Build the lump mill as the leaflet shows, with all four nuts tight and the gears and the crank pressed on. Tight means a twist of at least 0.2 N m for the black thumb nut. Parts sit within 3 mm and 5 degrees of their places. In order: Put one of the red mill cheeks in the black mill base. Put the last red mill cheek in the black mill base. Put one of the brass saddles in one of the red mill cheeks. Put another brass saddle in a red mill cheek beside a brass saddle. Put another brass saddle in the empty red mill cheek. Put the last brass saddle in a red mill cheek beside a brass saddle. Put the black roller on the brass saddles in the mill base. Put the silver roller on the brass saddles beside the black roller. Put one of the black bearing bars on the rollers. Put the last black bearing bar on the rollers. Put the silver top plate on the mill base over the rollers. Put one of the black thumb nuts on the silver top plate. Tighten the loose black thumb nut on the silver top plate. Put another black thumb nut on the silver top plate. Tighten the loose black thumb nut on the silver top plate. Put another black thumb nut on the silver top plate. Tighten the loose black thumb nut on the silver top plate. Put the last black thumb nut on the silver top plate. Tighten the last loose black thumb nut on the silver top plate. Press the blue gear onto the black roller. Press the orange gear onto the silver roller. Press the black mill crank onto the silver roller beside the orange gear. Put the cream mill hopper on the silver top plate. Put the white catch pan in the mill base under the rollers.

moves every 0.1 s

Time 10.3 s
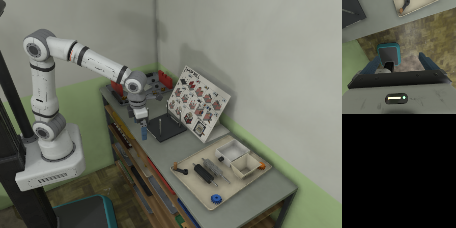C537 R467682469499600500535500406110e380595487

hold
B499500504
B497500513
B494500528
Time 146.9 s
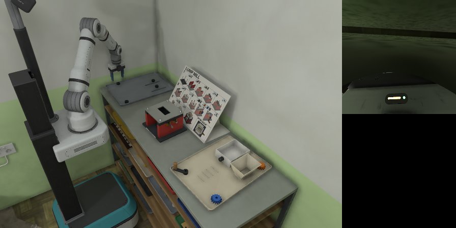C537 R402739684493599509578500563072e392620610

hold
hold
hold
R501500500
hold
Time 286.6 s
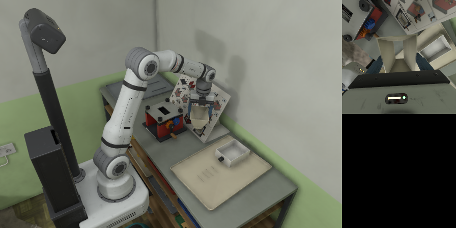C537 R532700521492600498600508497089e475603464

R451500544503471503500
R452500544503472503500
R453499544503473503500
R453500544503475503500
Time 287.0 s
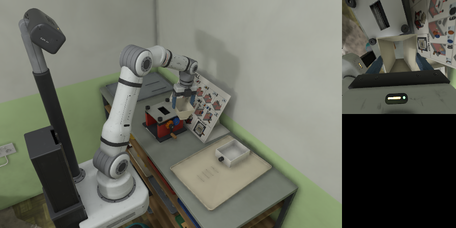C537 R512700539489599498592511537089e469603471

R453501544503478503500
R455503541502484502500
R461506536502489502500
R471508528
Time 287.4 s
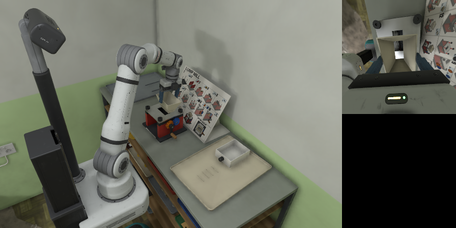C537 R494702556487599498582512556089e464605480

R480509519
R490506510
R496502503500500500500
hold
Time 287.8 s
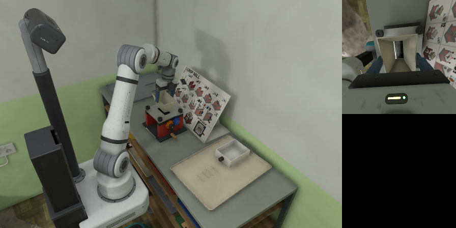C537 R490704559487599498582512557089e463607483

hold
R500504500
R500509499
R500509499500499500500
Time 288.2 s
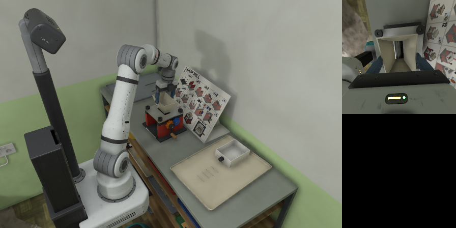C537 R490706559487599498581512557089e463608484

R500506500
R503503500
R505501499
R504500499500500499500
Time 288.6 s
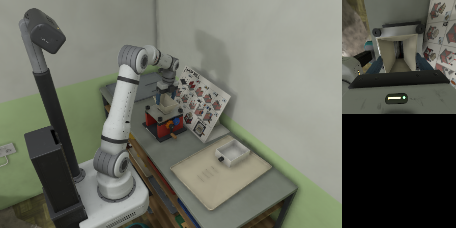C537 R491707559487599498581512557089e464608485

R502500499500501498500
R500501500500500496500
R499502500501500494500
R498503499501500492500
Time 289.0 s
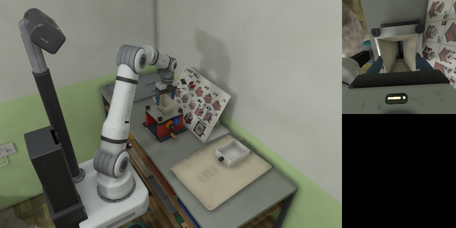C537 R490708559492600498582507557089e463607484

R498504500501500492500
R498504500500500494500
R498504500500499496500
R498504500
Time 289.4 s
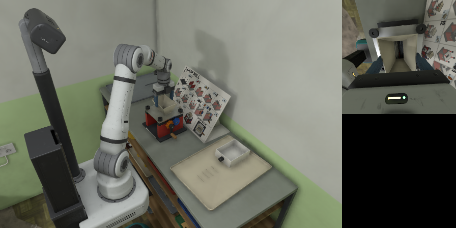C537 R489710559500600499582501557089e460606483

R498503500501500499500
hold
hold
hold
R500501500500500500514
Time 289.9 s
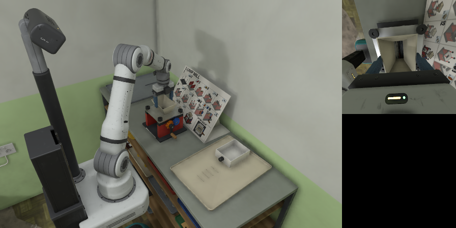C537 R489710559501600499582500557089e460606483

R500501500500500500511
hold
hold
hold
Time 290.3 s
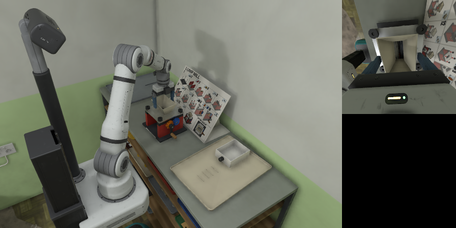C537 R489711559501600499582500557103e460606483

hold
R500498500
R500490499
R501482498
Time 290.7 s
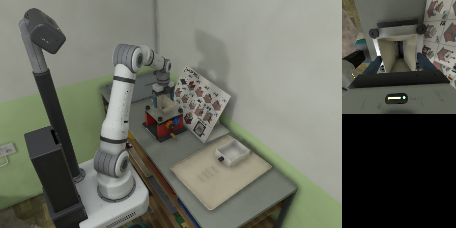C537 R489709559501600499582500557100e459606483

R509481491
R519485482500502500500
R532491470500508500500
R540495462500516500500
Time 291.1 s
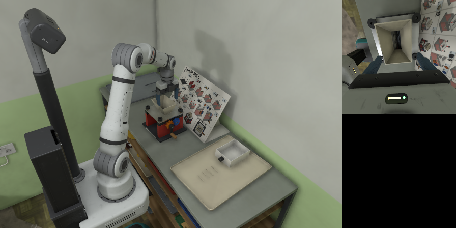C537 R496703552501600500585500553100e461603476

R544497457500524500500
R545499456499529500500
R545499456499534500500
R545500457499536500500
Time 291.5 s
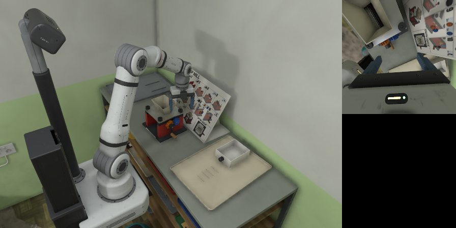C537 R515702534500600499599500515100e465601468

R545500458500537499500
R545499458500538499500
R544499458500538500500
R544501457499537500500
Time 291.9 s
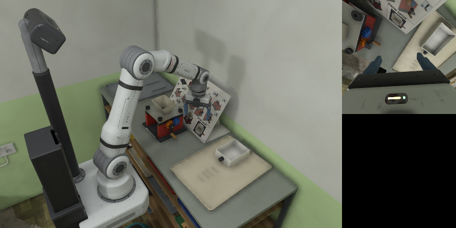C537 R534702516499600500592501461100e471601462

R544505457499535500500
R543510458499532499500
R540518461500527499500
R535525466500520499500
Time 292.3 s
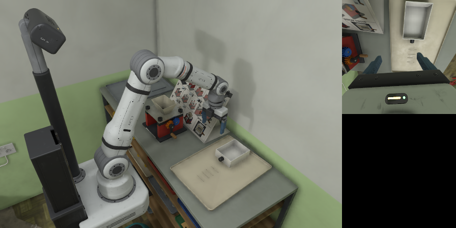C537 R552706498499600500565500424100e480603458

R528531473499511500500
R521536480
R514539487
R509540491500500499500
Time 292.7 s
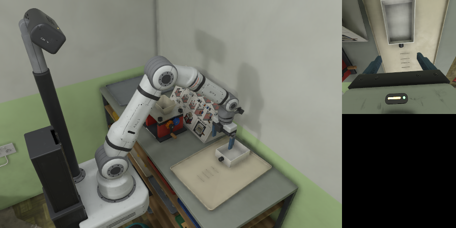C537 R562721489499600499557500418100e492609458

R504534495
R502527498
R501514500
R500505500
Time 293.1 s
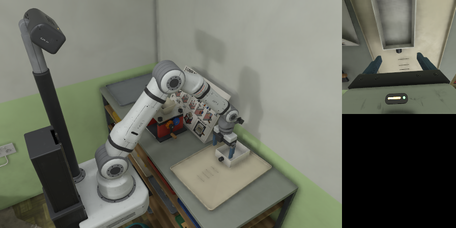C537 R563732488499600499557500418100e497613460

hold
hold
hold
hold
R500501500500500500460
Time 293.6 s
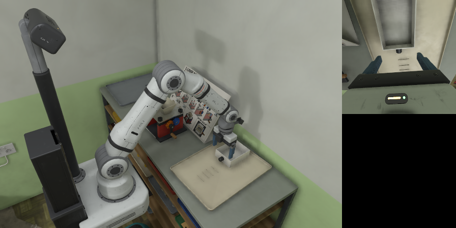C537 R563732488500600499557500418100e497613460

R500504500500500500460
R500505500500500500460
R500505500500500500460
R500505500500500500460
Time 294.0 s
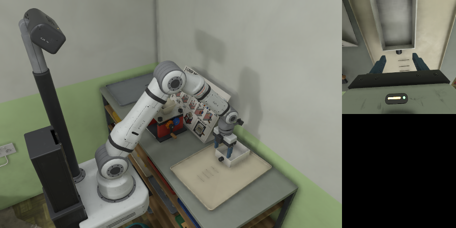C537 R563734488500600499557500418070e498614460

R499506500500500500461
R499506500
R500505500
R500505500
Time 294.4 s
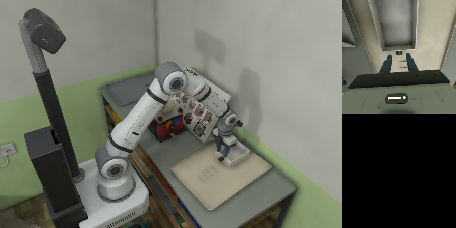C537 R563737488500600499557500418036e499615460

R500505500
R500508500
R500513500
R500522500
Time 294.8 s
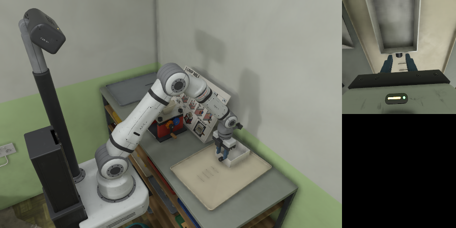C537 R563741488500600499557500418036e501617461

R500527500
R499526499
R499520499
R500511500
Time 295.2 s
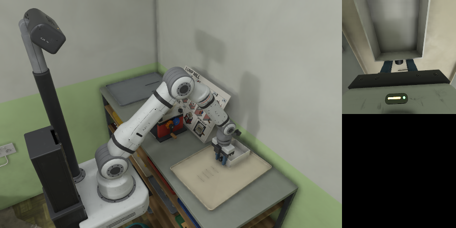C537 R563751488499600499557500418036e506622463

hold
R500500500
hold
R500500500500500500464
hold
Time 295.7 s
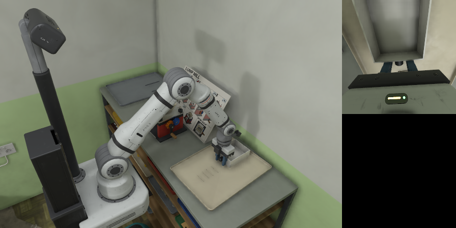C537 R563751488500600499557500418036e507622464

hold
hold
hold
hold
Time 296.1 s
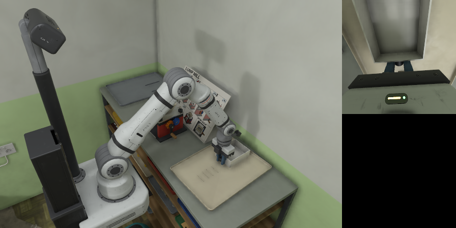C537 R563751488500600499557500418021e507622464

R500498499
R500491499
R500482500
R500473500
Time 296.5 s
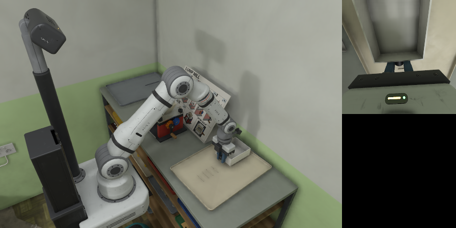C537 R563747488499600499557500418021e505621463

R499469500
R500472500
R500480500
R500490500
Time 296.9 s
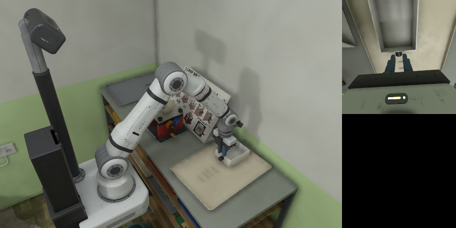C537 R563737488500600499557500418015e500615461

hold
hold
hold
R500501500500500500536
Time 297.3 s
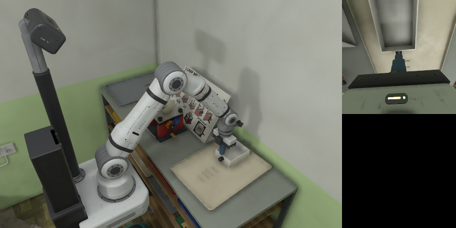C537 R563736488500600499557500418000e499615460

R500502500
R500503500
R499503500
R499502500
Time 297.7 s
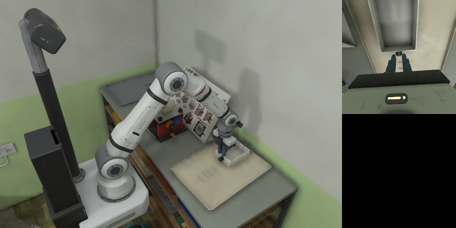C537 R563738488500600499557500418021e500615461

R499503500
R500506500
R500510500
R500519500
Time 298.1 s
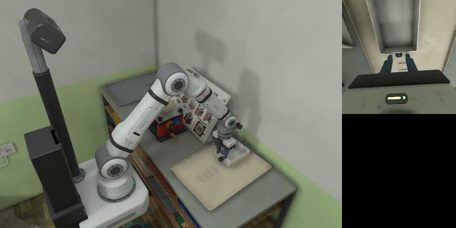C537 R563741488500600499557500418036e501616461

R500527500
R500527500
R500521500
R500511500
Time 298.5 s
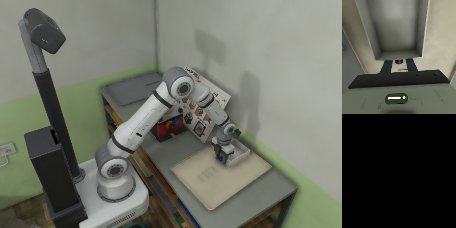C537 R563751488499600499557500418036e506621463

R500505501
hold
hold
R500500500500500500464
hold
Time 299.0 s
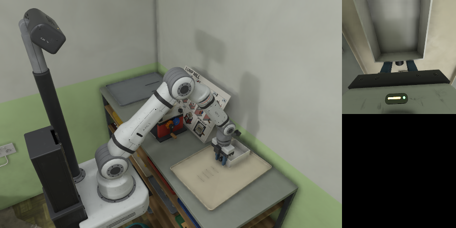C537 R563751488500600499557500418036e506622464

hold
hold
hold
hold
R500498499
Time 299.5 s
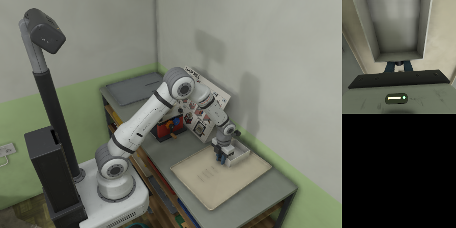C537 R563751488500600499557500418021e506622464

R500491499
R500482500
R500473500
R500469500
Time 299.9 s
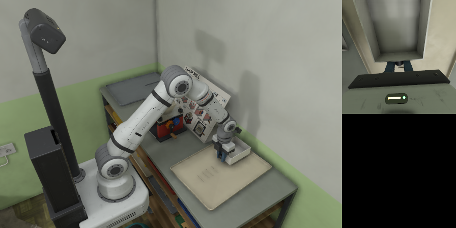C537 R563745488499600499557500418021e503619462

R500472500
R500480500
R500490500
R500496500
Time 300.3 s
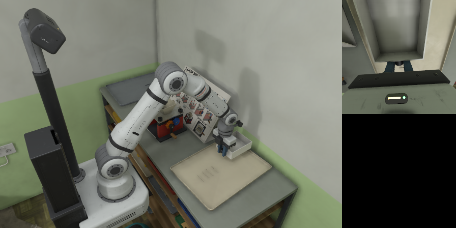C537 R563736488499600499557500418021e499615461

hold
hold
R500487500
R498473500
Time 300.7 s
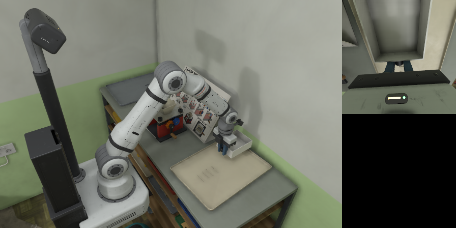C537 R563733488499600499557500418021e498614460

R494457500
R490448501
R482443504
R472445507
